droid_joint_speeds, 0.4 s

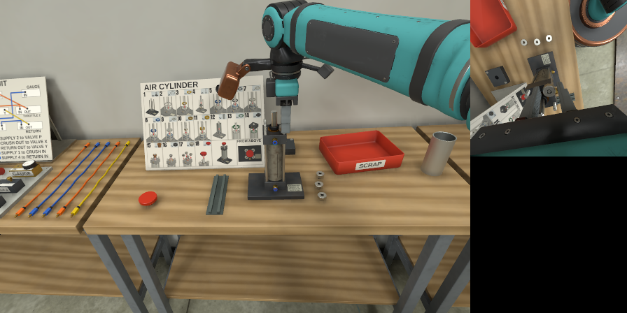R joints -14 -9 96 0 92 -60, 551 118 226, 0 0 -100, -96 29 0, 32. Base. Camera -18 317 539, 83 -10 -56, -17 -98 -9

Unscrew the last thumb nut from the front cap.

[-0.01, -0.01, 0.01, 0.01, -0.01, 2.03, 0.74, 0.000, 0.000, 0.000]
